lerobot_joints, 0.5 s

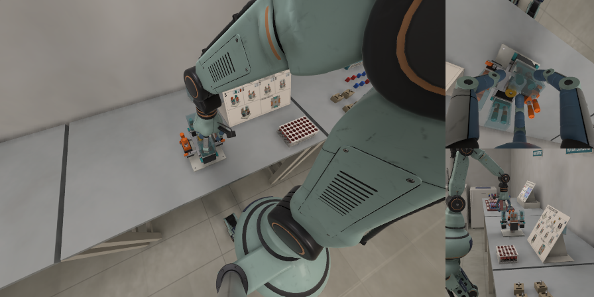R joints -15 0 126 1 48 -74, 328 101 191, -1 4 -100, 1 100 4, 55, tips 0 -36 146, 30 18 146, -31 17 146. Torso joints 291. Base. Camera 32 182 665, 45 -21 -87, -42 -91 0
{"j1.pos": -15.5, "j2.pos": -0.2, "j3.pos": 125.6, "j4.pos": 0.7, "j5.pos": 47.6, "j6.pos": -74.3, "grip.pos": 38, "thumb_x.pos": 0.0, "thumb_y.pos": -35.7, "thumb_z.pos": 146.3, "index_x.pos": 30.2, "index_y.pos": 17.9, "index_z.pos": 146.2, "middle_x.pos": -30.5, "middle_y.pos": 17.3, "middle_z.pos": 146.4, "t1.pos": 291.0, "forward.pos": 0.0, "left.pos": 0.0, "turn_left.pos": 0.0}

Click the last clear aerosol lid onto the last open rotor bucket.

{"j1.pos": -15.8, "j2.pos": -4.1, "j3.pos": 121.8, "j4.pos": 0.6, "j5.pos": 55.3, "j6.pos": -73.9, "grip.pos": 39, "thumb_x.pos": 0.0, "thumb_y.pos": -35.3, "thumb_z.pos": 146.4, "index_x.pos": 30.4, "index_y.pos": 18.1, "index_z.pos": 146.2, "middle_x.pos": -30.8, "middle_y.pos": 17.6, "middle_z.pos": 146.4, "t1.pos": 291.0, "forward.pos": -0.1, "left.pos": 0.0, "turn_left.pos": 0.0}
